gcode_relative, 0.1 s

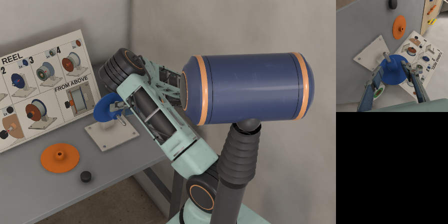R 547 -211 892, 74 28 -61, 25 73 63, 61. Base. Camera -378 739 2218, 43 -56 -71, -75 -66 7

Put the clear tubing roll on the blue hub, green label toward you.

G91 G1 X-2.6 Y-4.8 Z8.9 A3.1 B0.3 C-2.8 S60.9
